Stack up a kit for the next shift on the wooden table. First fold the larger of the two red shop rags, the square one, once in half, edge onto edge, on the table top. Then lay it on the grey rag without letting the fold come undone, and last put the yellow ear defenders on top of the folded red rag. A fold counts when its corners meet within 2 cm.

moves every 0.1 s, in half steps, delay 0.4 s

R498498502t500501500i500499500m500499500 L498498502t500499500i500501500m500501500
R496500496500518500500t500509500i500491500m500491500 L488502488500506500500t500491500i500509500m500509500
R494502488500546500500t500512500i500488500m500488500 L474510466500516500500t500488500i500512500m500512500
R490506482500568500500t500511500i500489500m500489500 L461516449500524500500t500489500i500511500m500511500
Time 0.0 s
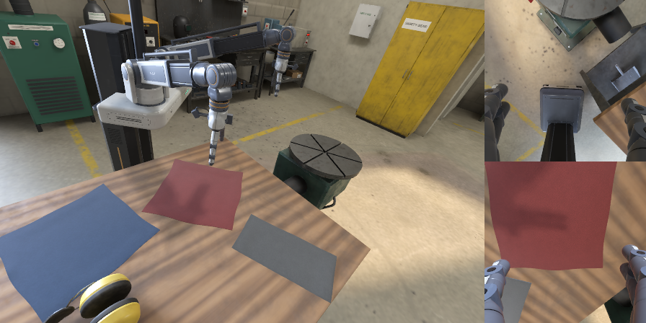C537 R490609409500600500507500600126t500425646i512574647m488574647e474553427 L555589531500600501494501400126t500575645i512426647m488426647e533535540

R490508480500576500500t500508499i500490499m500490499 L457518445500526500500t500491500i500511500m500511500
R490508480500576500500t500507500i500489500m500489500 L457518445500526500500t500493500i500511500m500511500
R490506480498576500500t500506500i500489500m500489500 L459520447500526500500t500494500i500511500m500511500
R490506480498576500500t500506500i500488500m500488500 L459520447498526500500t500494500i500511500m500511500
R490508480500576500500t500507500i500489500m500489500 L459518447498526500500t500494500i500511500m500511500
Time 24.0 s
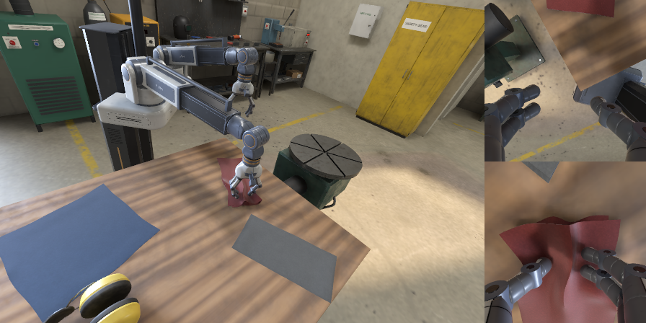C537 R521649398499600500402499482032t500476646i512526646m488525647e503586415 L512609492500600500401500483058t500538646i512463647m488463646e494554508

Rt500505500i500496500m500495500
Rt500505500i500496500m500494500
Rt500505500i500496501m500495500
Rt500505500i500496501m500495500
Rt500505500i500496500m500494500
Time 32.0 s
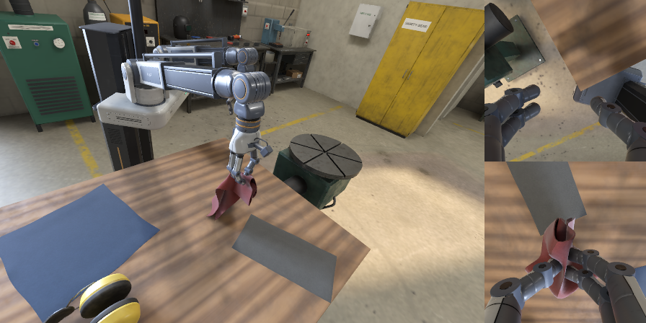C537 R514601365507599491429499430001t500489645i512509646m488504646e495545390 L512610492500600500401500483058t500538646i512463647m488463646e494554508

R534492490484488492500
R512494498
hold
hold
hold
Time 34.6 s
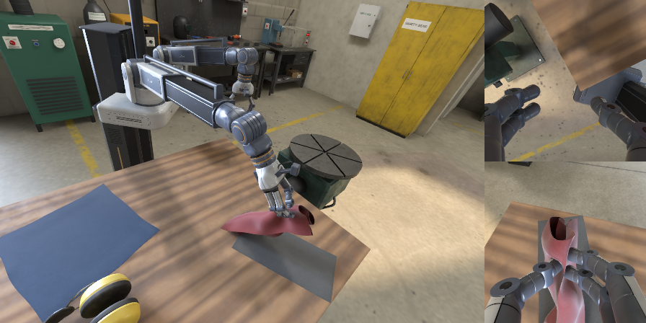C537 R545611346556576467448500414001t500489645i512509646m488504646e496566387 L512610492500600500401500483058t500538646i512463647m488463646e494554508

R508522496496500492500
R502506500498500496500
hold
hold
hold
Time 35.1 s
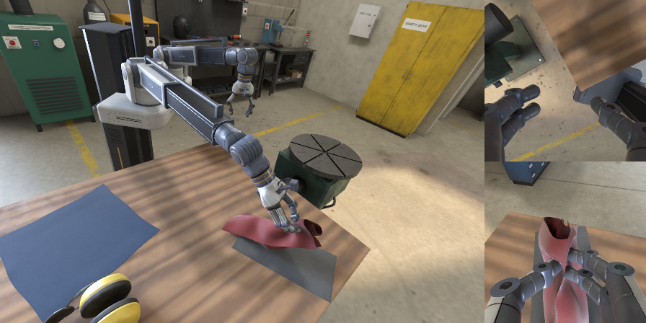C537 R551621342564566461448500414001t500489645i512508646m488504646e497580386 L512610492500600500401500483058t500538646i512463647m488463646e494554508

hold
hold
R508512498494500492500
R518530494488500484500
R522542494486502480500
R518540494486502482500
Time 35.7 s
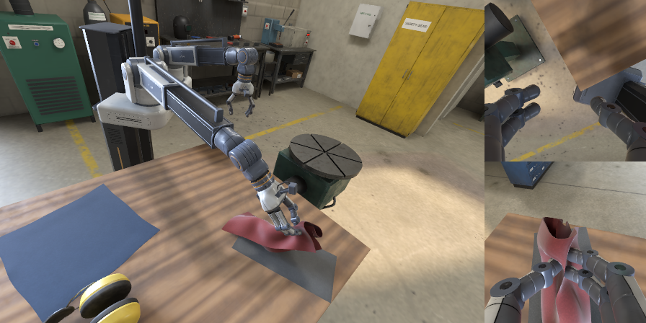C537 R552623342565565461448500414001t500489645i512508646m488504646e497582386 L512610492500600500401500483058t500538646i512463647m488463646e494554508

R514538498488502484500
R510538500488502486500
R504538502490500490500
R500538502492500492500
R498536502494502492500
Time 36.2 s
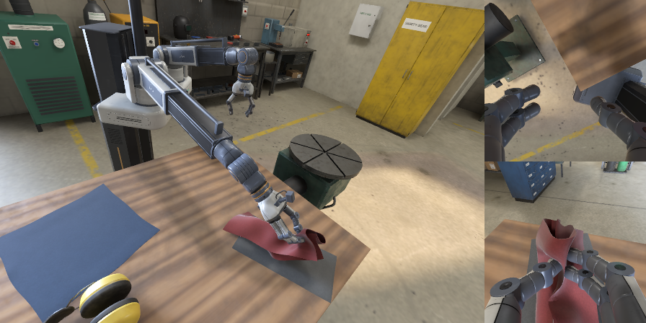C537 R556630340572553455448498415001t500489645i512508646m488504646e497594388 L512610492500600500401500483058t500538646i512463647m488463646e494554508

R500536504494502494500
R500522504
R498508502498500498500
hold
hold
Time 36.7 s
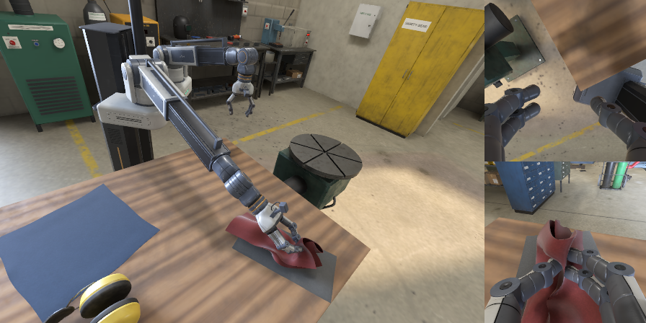C537 R557640340575544451447496415001t500489645i512508646m488504646e497608389 L512610492500600500401500483058t500538646i512463647m488463646e494554508

hold
hold
hold
Rm500480489
R500496502t500514493i500492496m500492495
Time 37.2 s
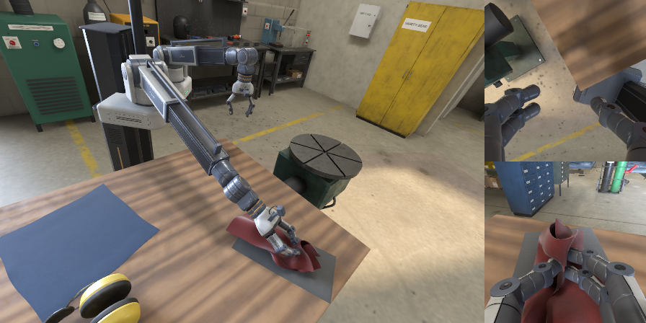C537 R557644340576541449446496416001t500489645i512508646m488504646e496612390 L512610492500600500401500483058t500538646i512463647m488463646e494554508

Rt500487500i500517501m500520501
Rt500469502i500534502m500538501
Rt500460501i500535502m500538502
R498494502t500469500i500530500m500529500
Rt500485498i500516498m500517498
Rt500496499
hold
Ri500501500
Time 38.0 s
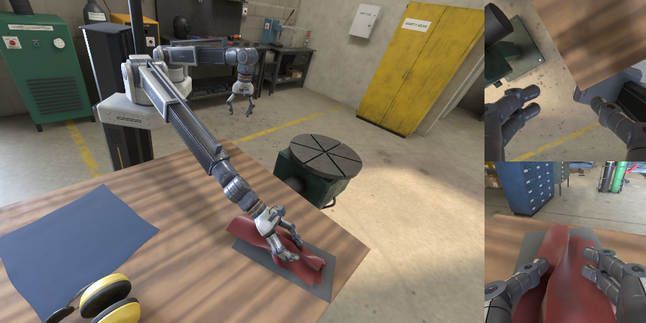C537 R557644340576541449446496416051t500465647i512534648m488532648e496612390 L512610492500600500401500483058t500538646i512463647m488463646e494554508

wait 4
R498494502
hold
R498492502
R498490504
R498486504
R496478504502500502500
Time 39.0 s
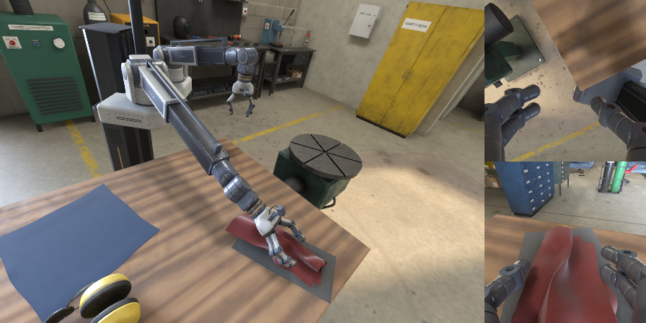C537 R557644340576541449446496416082t500450645i512549647m488549646e496612390 L512610492500600500401500483058t500538646i512463647m488463646e494554508

R496472504
R494464506502500504500
R492460506502500506500
R488452508504500508500
R486448510508500510500
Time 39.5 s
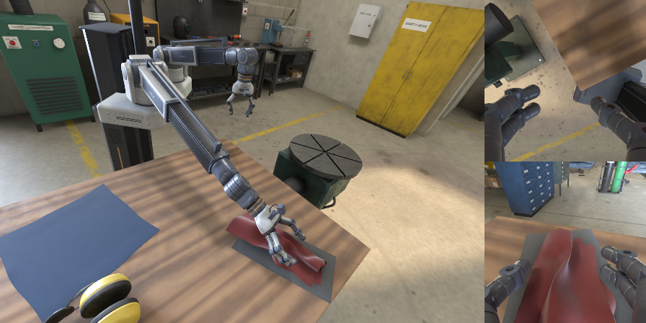C537 R557642340576542449446496416082t500450645i512549647m488549646e496610390 L512610492500600500401500483058t500538646i512463647m488463646e494554508

R482444514510500516500
R476440516514500522500
R472436520516500526500
R468432520518500530500
R466432522520500532500
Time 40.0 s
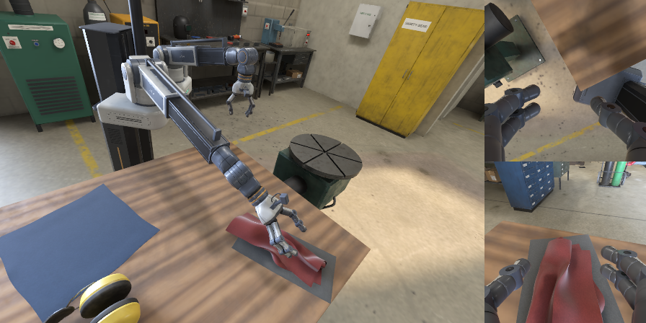C537 R555632342573548451446496416082t500450645i512549647m488549646e495598391 L512610492500600500401500483058t500538646i512463647m488463646e494554508

R466434522520500532500
R476454516514500522500
hold
hold
R500496502
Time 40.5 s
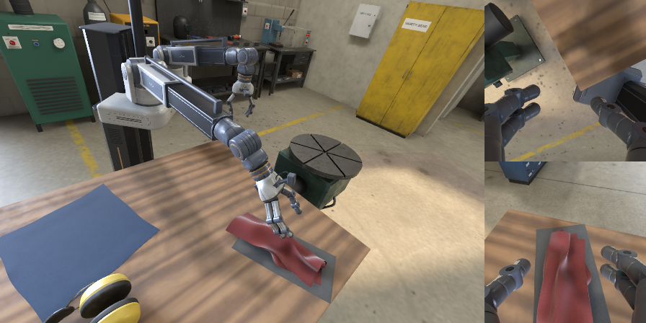C537 R549619346562567459447496415082t500450645i512549647m488549646e496575391 L512610492500600500401500483058t500538646i512463647m488463646e494554508

hold
R498496504500500500500
R496498504502502500500t500504500i500497500m500496500
R478502514514520490500t500512500i500488500m500488500
R456508527528542480500m500487500
R442514535536556473500i500488500m500488500
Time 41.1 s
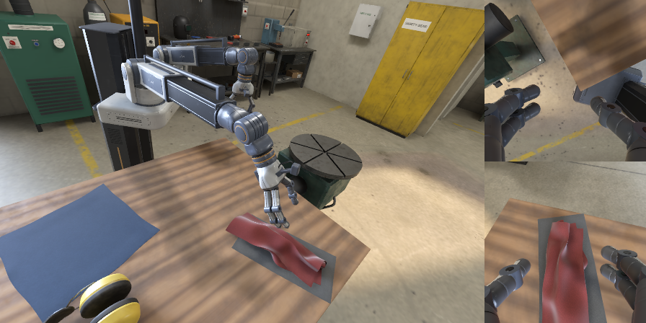C537 R545612348553577465448497415082t500450645i512549647m488549646e498566390 L512610492500600500401500483058t500538646i512463647m488463646e494554508

R441516537538558471500t500509500i500488500m500488500
R443516537538558471500t500503500i500498500m500498500
R441514537538558471500t500512498i500492499m500492499
R440514535538558469500t500505500i500496500m500497500
R440514535538558469500t500509499i500492499m500493499
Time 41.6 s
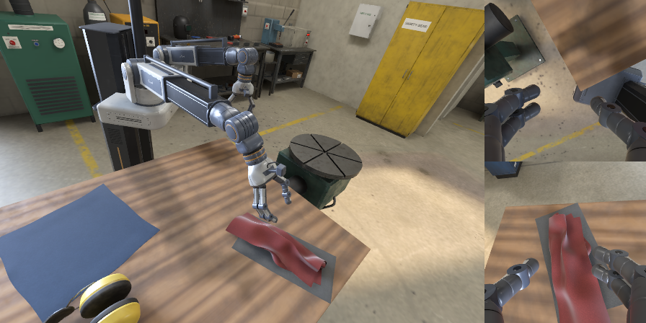C537 R538614352553577464430516431060t500461645i512538647m488538646e491568394 L512610492500600500401500483058t500538646i512463647m488463646e494554508

R443516537540556469500t500499501i500499500m500499501
R443516537540556469500
R444518533536552471500t500497501
R448522531532548474500
R456530529526538478500
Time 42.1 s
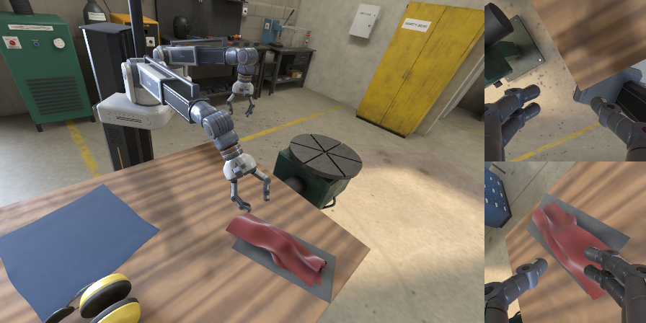C537 R524619361554575461416552483041t500471645i512529646m488529646e476574405 L512610492500600500401500483058t500538646i512463647m488463646e494554508

R460538527520528482500
R468544520510516488500
R474552516504508492500
R480558514500504496500
R482556514498502496500
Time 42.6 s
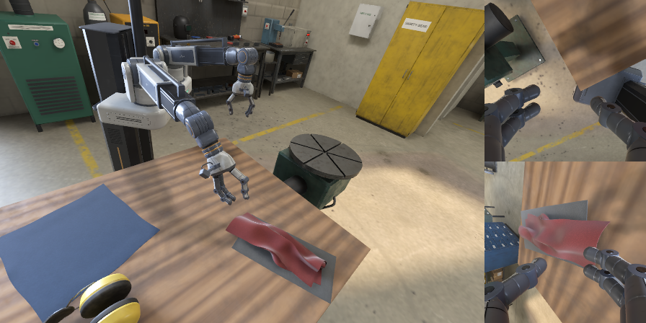C537 R511625369555573459435568534042t500470646i512529646m488529647e464580415 L512610492500600500401500483058t500538646i512463647m488463646e494554508

R486536510
hold
R498500502
hold
hold
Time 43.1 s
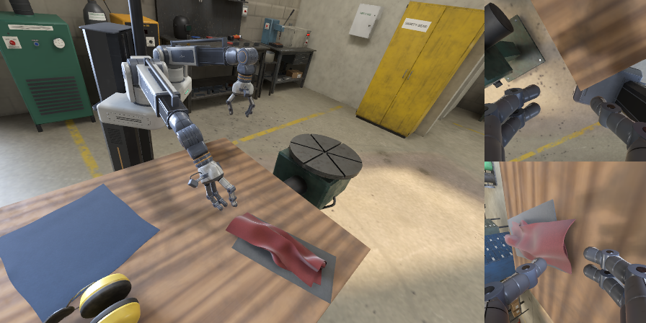C537 R505639373557570457444571542042t500470646i512529646m488529647e457592420 L512610492500600500401500483058t500538646i512463647m488463646e494554508

R504504488
R508510472
R513514464
R516510468
R522504476
R526498482
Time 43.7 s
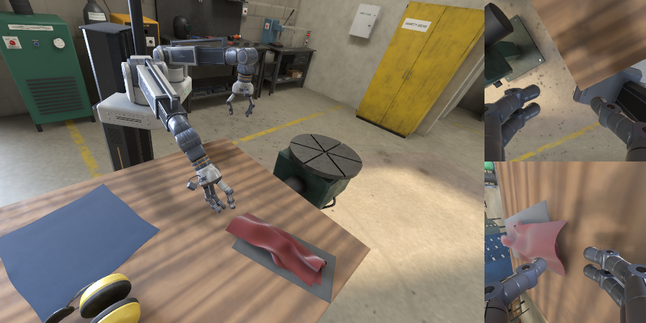C537 R504641373557570457444572542042t500470646i512529646m488529647e457594420 L512610492500600500401500483058t500538646i512463647m488463646e494554508

R530496486
R530496486
R530496484
R530496486
R528496494
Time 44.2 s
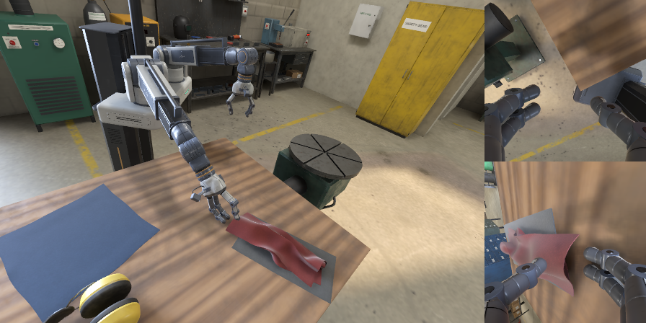C537 R509644365557570457444571542042t500470646i512529646m488529647e462597412 L512610492500600500401500483058t500538646i512463647m488463646e494554508

R524496502
R518494510
R514496512
R510496510
hold
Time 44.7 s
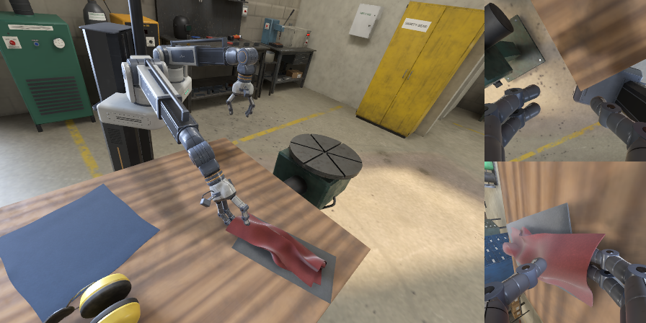C537 R517644361557570457444571542042t500470646i512529646m488529647e469597408 L512610492500600500401500483058t500538646i512463647m488463646e494554508

hold
hold
Rt500505500i500496500m500495500
R498496502
Rt500505500i500496500m500494500
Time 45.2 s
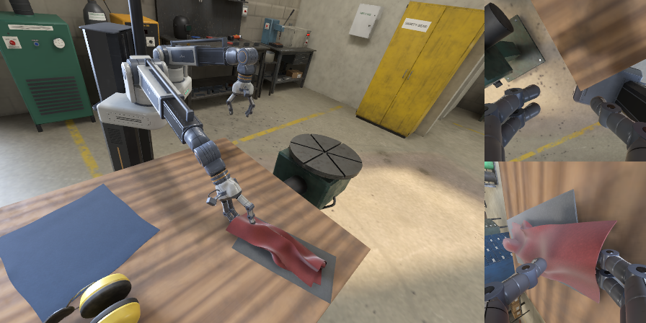C537 R520644363557570457444572542042t500470646i512529646m488529647e472597409 L512610492500600500401500483058t500538646i512463647m488463646e494554508

Rt500505500i500496500m500494500
Rt500505500i500496500m500494500
Rt500505500i500496500m500494500
Rt500505500i500496500m500494500
Rt500505500i500496500m500494500
Rt500505500i500496501m500494500
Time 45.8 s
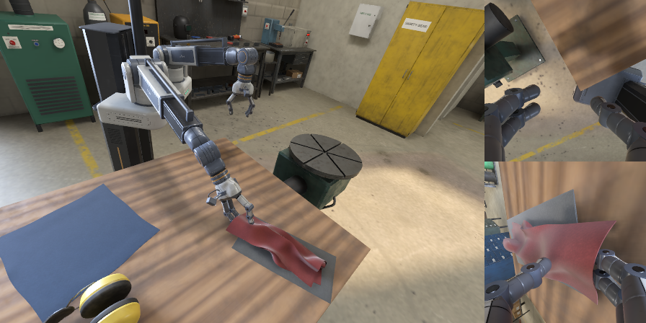C537 R520644363557570457444572542030t500476646i512524646m488522647e472597409 L512610492500600500401500483058t500538646i512463647m488463646e494554508

Rt500505500i500496501m500494500
Rt500505500i500495500m500494500
Rt500505500i500494500m500494500
Rt500505500i500494500m500494500
Rt500505500i500494500m500494500
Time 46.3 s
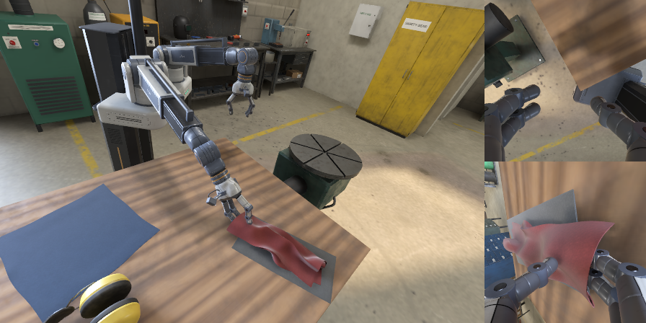C537 R520644363557570457444572542017t500483646i512519646m488515647e472597409 L512610492500600500401500483058t500538646i512463647m488463646e494554508

Rt500505500i500494500m500494500
Rt500505500i500494499m500493499
Rt500506499i500494499
Rt500507499i500493499
Rt500502499
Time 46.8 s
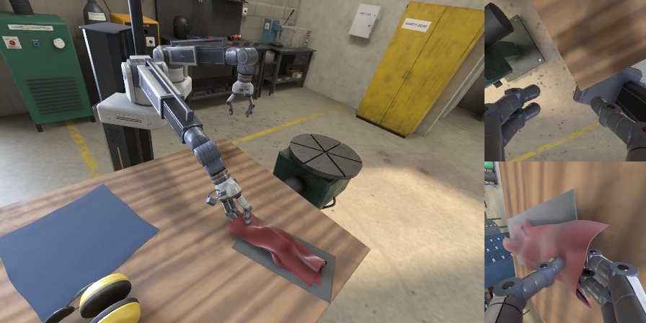C537 R520644363557570457444572542001t500491646i512511647m488506647e472597409 L512610492500600500401500483058t500538646i512463647m488463646e494554508

Ri500493499m500496498
Rt500504498i500495499
Rt500509497i500495498m500493497
Rt500513495i500493496m500490496
Rt500515493i500490495m500488495
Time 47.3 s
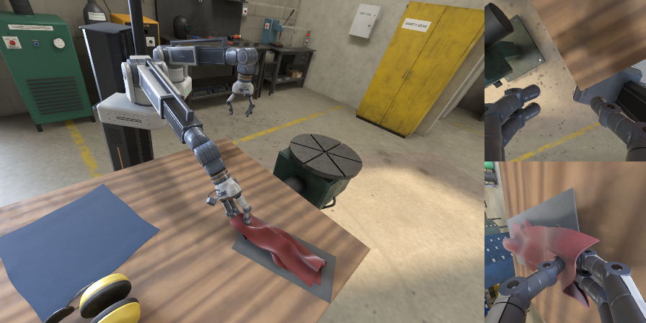C537 R520644363557570457444572542000t500492647i512508648m488505648e472597409 L512610492500600500401500483058t500538646i512463647m488463646e494554508

hold
hold
hold
hold
hold
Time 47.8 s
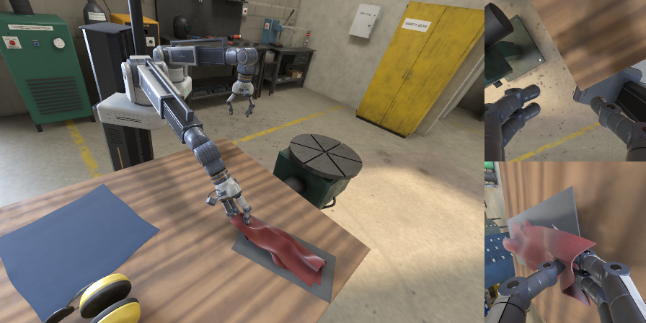C537 R520644363557570457444572542000t500493646i512506647m488504648e472597409 L512610492500600500401500483058t500538646i512463647m488463646e494554508

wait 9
R500490500498500498500
R506478498496500496500
R508468498496500494500
R510466498496500494500
R510466496496500494500
R512464494496500494500
R510464494496500494500
R510466496494500494500
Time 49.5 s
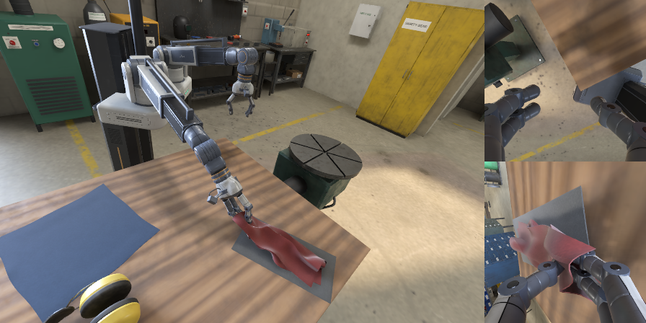C537 R521641362559568456446573541000t500493646i512506647m488504648e472595409 L512610492500600500401500483058t500538646i512463647m488463646e494554508

R508472498
R504484500498500496500
hold
hold
R498496502
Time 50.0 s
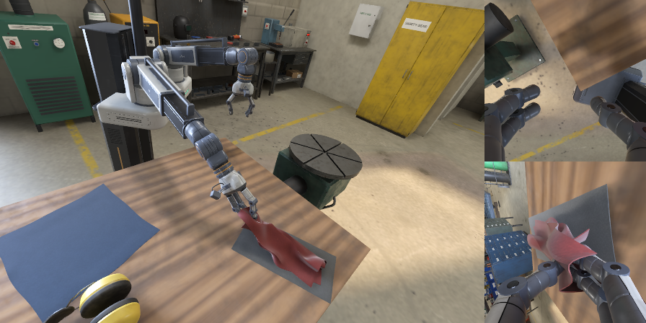C537 R524634360562564454449577539000t500493646i512506647m488504648e473591409 L512610492500600500401500483058t500538646i512463647m488463646e494554508

hold
hold
hold
hold
hold
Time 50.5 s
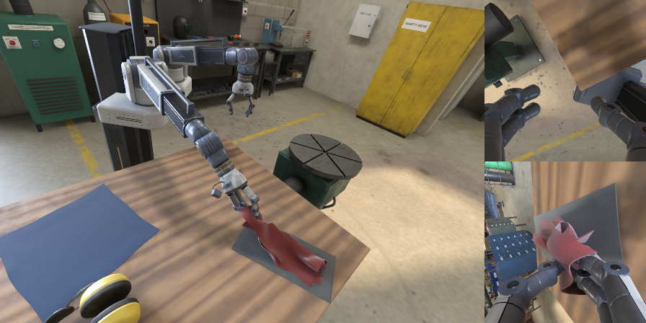C537 R525631360563562453451579538000t500493646i512506647m488504648e473590409 L512610492500600500401500483058t500538646i512463647m488463646e494554508

R514474494496500498500
R530450486494500494500
R540438479494500492500
R540440479494500490500
R540438479492500490500
R540438481492500490500
R538438479494500490500
R538440479494500490500
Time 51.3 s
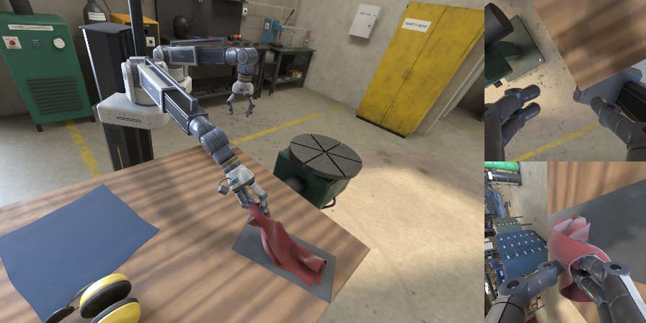C537 R530624357565559451453581535000t500493646i512506647m488504648e476586407 L512610492500600500401500483058t500538646i512463647m488463646e494554508

R538440479492500490500
R540438481492500490500
R538440481492500490500
R538438479492500490500
R538440479494500490500
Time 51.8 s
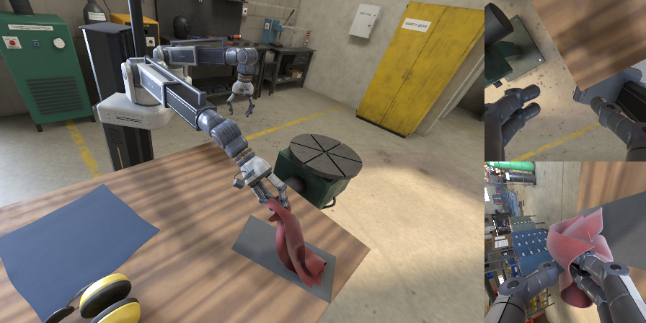C537 R541608350569550448461587530000t500493646i512506647m488504648e483578403 L512610492500600500401500483058t500538646i512463647m488463646e494554508

R538440481494498490500
R534440484494500490500
R528442486494500492500
R524442488494500494500
R522442490494500494500
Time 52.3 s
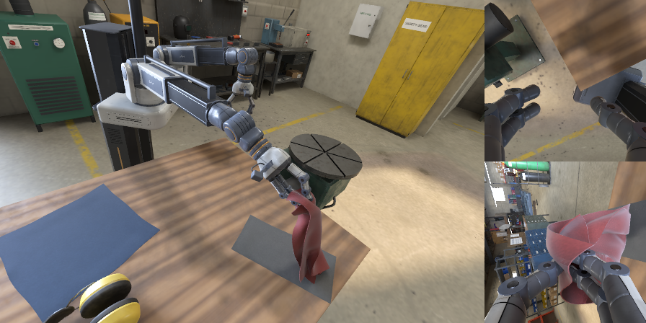C537 R551594344573541445468591525000t500493646i512506647m488504648e491570398 L512610492500600500401500483058t500538646i512463647m488463646e494554508

R520444492496500494500
R518450492496500494500
R510466496
R504484500
hold
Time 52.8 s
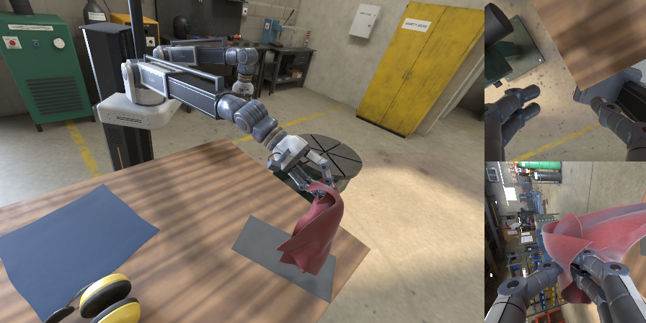C537 R559580340575534443473594520000t500493646i512506647m488504648e497562394 L512610492500600500401500483058t500538646i512463647m488463646e494554508

hold
hold
hold
hold
hold
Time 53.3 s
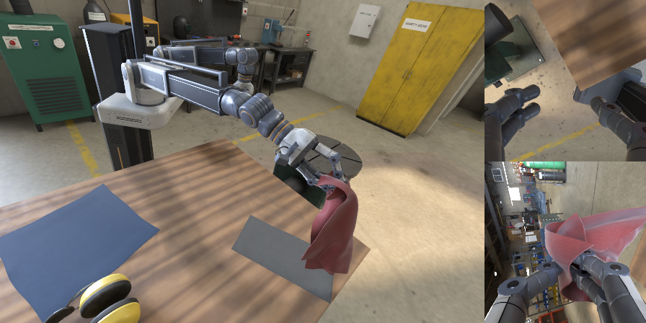C537 R561575339576532443475595519000t500493646i512506647m488504648e499558393 L512610492500600500401500483058t500538646i512463647m488463646e494554508

hold
hold
hold
hold
hold
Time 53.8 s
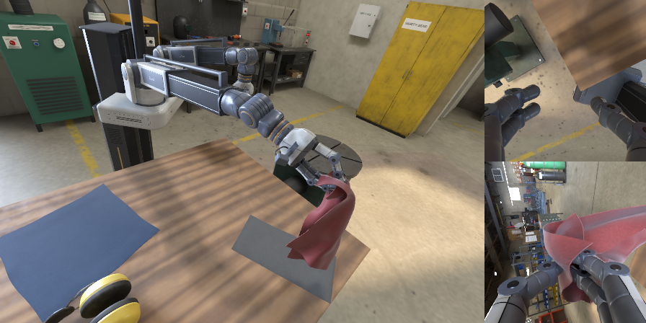C537 R561575339576531443475595519000t500493646i512506647m488504648e499558393 L512610492500600500401500483058t500538646i512463647m488463646e494554508

hold
hold
hold
hold
hold
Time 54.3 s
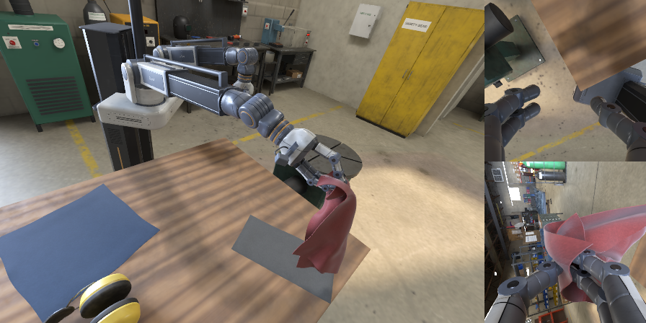C537 R561575339576531443475595519000t500493646i512506647m488504648e499558393 L512610492500600500401500483058t500538646i512463647m488463646e494554508

hold
hold
hold
hold
hold
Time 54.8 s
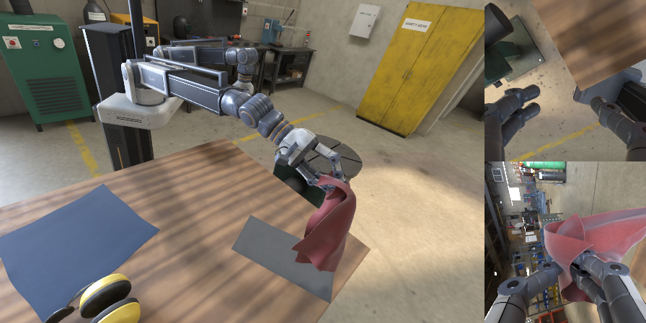C537 R561575339576531443475595519000t500493646i512506647m488504648e499558393 L512610492500600500401500483058t500538646i512463647m488463646e494554508

hold
hold
hold
hold
hold
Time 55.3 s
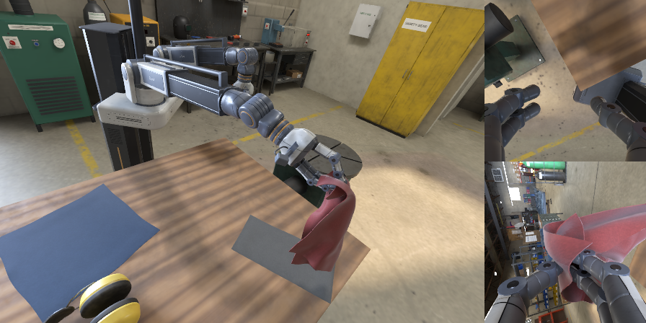C537 R561575339576531443475595519000t500493646i512506647m488504648e499558393 L512610492500600500401500483058t500538646i512463647m488463646e494554508

hold
hold
hold
hold
hold
